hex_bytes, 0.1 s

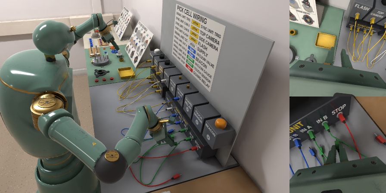R 122 694 603, 59 81 0, -1 0 -100, 12. L -183 486 1225, 48 87 14, 28 0 -96, 22. Camera 742, 0 58 81, 100 0 0

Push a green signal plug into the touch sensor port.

8A781773A8408077B0FFF800800800800800800CD7
